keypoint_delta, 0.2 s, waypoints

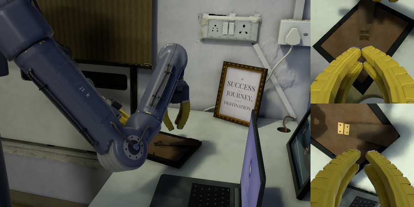R 71 469 1029, 6 99 10, 98 -7 17, 10. L -58 504 1052, 73 66 19, 25 0 -97, 0. Camera 571, 0 35 94, 100 -1 0

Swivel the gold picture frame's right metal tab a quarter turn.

R497482483469504506547492519 L461467510510500461490500539
